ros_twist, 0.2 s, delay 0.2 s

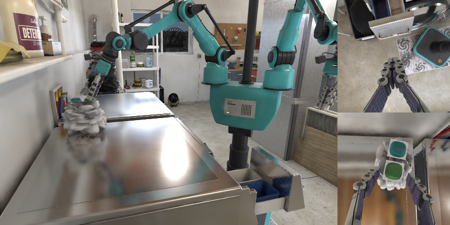R 717 -515 1179, 25 -40 -88, -84 -54 0, 65. L 467 366 1181, 18 -18 -97, -71 -71 0, 0. Camera 1401 271 1385, -83 -48 -28, -50 87 0

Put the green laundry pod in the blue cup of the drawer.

right_twist: {linear: {x: 0.008, y: -0.009, z: -0.023}, angular: {x: 0.00, y: 0.00, z: 0.00}}
right_gripper: {position: 0.063}
left_twist: {linear: {x: 0.000, y: 0.000, z: 0.000}, angular: {x: 0.00, y: 0.00, z: 0.00}}
left_gripper: {position: 0.000}
